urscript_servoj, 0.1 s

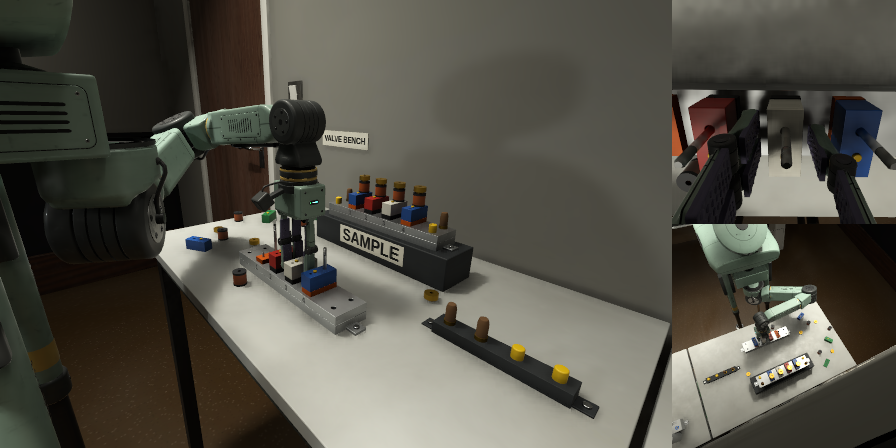R joints -62 102 67 142 65 94 97, 492 -59 916, 0 0 -100, 0 -100 0, 40. Torso joints 615. Base. Camera 170 -522 1175, 63 71 -32, 75 -66 1
servoj([-1.0784, 1.7728, 1.1711, 2.4766, 1.1304, 1.6480, 1.6871])
rq_move(170)
set_torso([0.615])
set_base([0.000, 0.000, 0.0000])

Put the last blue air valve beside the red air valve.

servoj([-1.0735, 1.7905, 1.1279, 2.4534, 1.0877, 1.6681, 1.6902])
